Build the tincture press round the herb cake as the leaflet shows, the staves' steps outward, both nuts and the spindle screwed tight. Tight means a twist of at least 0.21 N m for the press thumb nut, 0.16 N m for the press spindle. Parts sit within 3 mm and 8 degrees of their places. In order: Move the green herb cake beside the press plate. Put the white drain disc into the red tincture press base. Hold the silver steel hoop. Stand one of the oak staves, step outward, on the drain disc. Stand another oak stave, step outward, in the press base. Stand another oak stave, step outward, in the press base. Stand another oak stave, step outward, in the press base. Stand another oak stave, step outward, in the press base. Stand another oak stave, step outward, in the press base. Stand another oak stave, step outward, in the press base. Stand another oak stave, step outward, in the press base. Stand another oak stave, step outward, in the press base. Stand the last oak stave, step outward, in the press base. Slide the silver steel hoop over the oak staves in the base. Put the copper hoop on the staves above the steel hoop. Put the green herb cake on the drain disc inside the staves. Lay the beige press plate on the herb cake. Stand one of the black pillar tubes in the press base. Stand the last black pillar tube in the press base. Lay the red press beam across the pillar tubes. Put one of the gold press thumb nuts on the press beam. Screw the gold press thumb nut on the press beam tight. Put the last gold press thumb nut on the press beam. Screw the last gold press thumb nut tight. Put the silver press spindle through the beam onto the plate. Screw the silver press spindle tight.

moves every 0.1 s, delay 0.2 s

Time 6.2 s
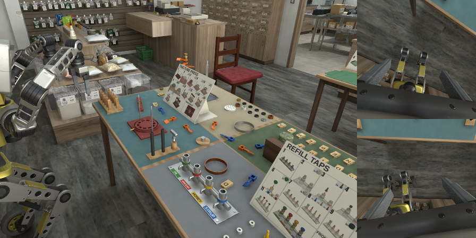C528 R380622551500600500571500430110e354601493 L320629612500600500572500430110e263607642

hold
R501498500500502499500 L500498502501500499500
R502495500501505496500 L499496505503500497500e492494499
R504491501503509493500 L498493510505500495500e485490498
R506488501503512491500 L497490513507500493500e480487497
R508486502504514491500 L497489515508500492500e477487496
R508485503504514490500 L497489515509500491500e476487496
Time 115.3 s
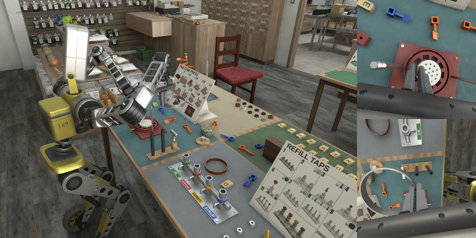C528 R482631527500600500421500439003e456609468 L445678606540588524551500414008e379600641

hold
L500502499
hold
L500500500499500500500
hold
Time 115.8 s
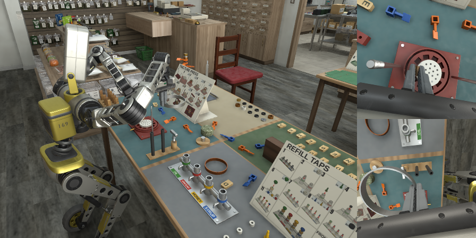C528 R482631527500600500421500439003e456609468 L445680606540588525551501414008e379600641

hold
L500502499
L500504499
L500505499
L500505500
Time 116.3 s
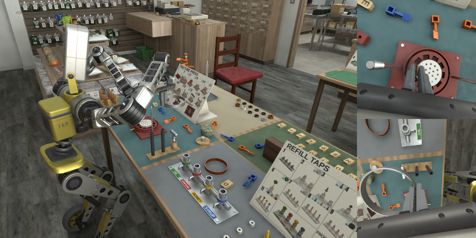C528 R482631527500600500421500439003e456609468 L445680606540588524551501414008e379600641

L500505500
L500505500
L500504500
L500504501
L500505501
hold
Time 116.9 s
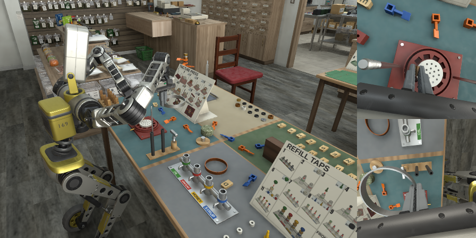C528 R482631527500600500421500439003e456609468 L445682606541588524551500414008e380601641

hold
L500503501
L500501500
L500499500
L500498500
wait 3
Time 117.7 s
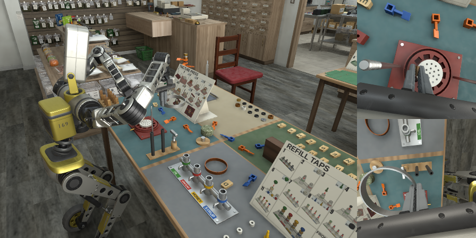C528 R482631527500600500421500439003e456609468 L445681606540588524551500414008e380601641

L500501500
L500503500
L500504500
L499505500
L499507500
L500508500
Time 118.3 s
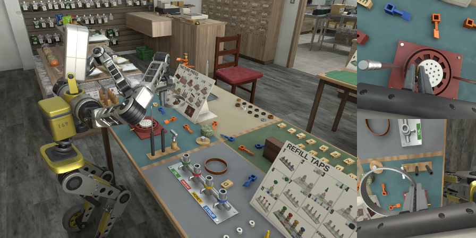C528 R482631527500600500421500439003e456609468 L445682606540588524551500414008e380602641

L500509500
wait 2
L499505500
L499502500
L499499499
L499497499
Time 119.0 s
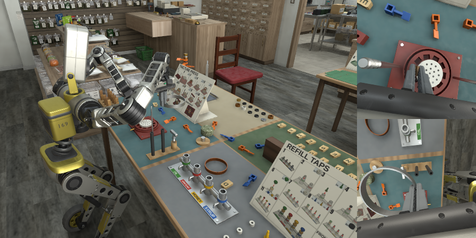C528 R482631527500600500421500439003e456610468 L445682606541588524551500414008e380602641

hold
L499498499
hold
hold
L500501499
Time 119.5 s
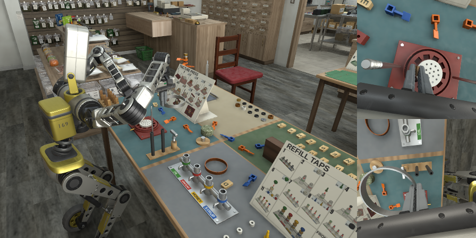C528 R482631527500600500421500439003e456609468 L445681606541588524551500414008e380601641

L500503499499500500516
hold
hold
hold
hold
hold
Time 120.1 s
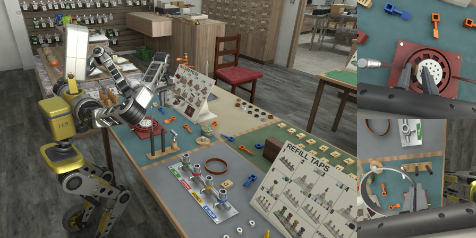C528 R482631527500600500421500439003e456609468 L445682606541588524551500414024e380602641

hold
hold
hold
L495490498
L488479495
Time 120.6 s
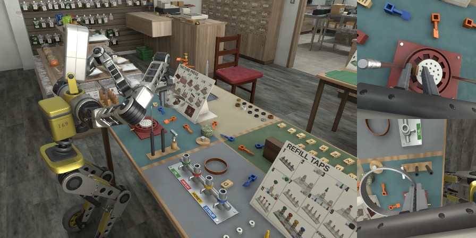C528 R482631527500600500421500439003e456609468 L445682606541588524551500414024e380602642

L476473493500500501500
L466476495500500502500e475481504
L462483505499500503500
L463490516498500503500
L466496530498500503500
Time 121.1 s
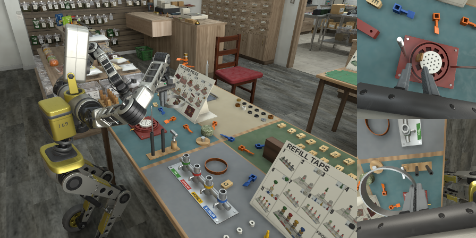C528 R482631527500600500421500439003e456609468 L434671604540589523551500414024e373595643

L469499539e453507529
L472499544499500502500
L474499545499500502500
L476499546499499503500
L478499547e452520516
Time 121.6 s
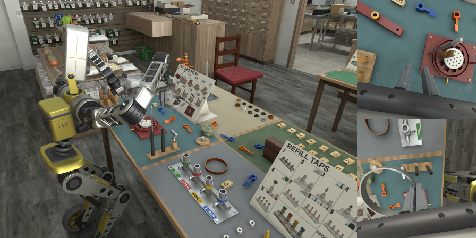C528 R482631527500600500421500439003e456610468 L417669622536591520550499414024e350597656

L478497547500500502500
L478497546500500502500
L477500546
L476503545501500499500e457527501
L473505544502500498500
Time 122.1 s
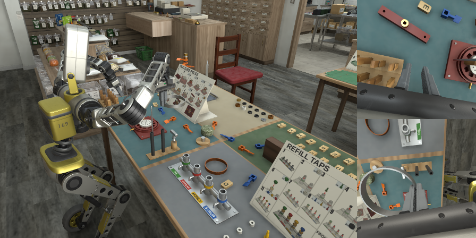C528 R482631527500600500421500439003e456610468 L405668646533592519551500414024e324610665

L471505543502500498500
L470506542502499498500
L471505541502499497500
L471505541502500497500
L472506539502500498500
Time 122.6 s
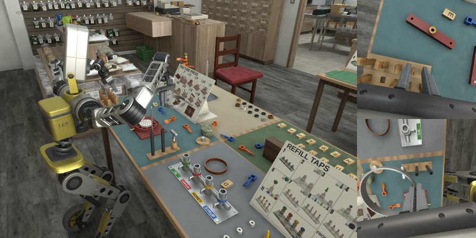C528 R482631527500600500421500439003e456609468 L390671669537591521551500414024e300627663

L475510533502500498500
L480514526
L489519515501500499500
L496522505
L499518500
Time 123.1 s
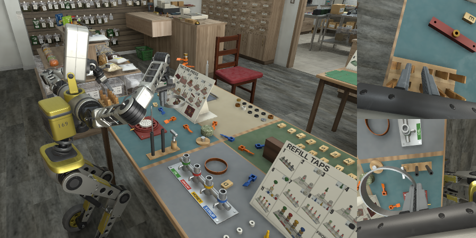C528 R482631527500600500421500439003e456609468 L377676686540588523550500414024e287642656

L500513500
L500507500
hold
hold
L500499500500500500476
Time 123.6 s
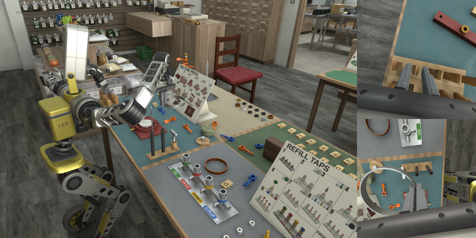C528 R482631527500600500421500439003e456609468 L377683687541588524550500414024e286644654

hold
hold
hold
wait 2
L500494499
L500486499
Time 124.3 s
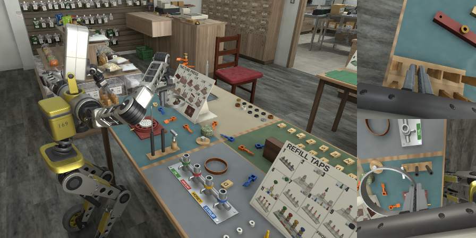C528 R482631527500600500421500439003e456609468 L377683687541588524550500414008e286644654

L499475499
L498465500
L500457500
L503454498
L509462490
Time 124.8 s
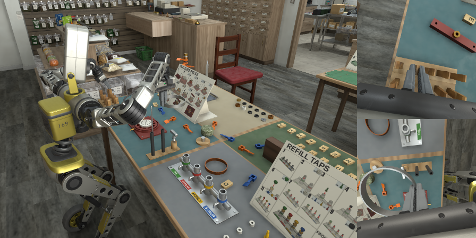C528 R482631527500600500421500439003e456609468 L376671686541588524551500414008e286643655

L517473481
L526485471
L532493465e522473510
L534499462
L533500462
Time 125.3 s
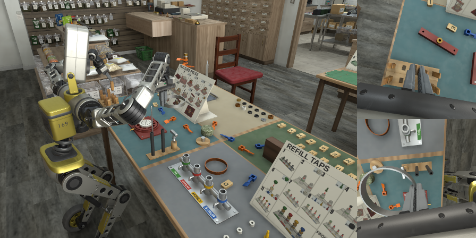C528 R482631527500600500421500439003e456609468 L385656677540588524551500414008e294633660

L530501459
L526500455e531470503
L524499454
L524497456
L524498456
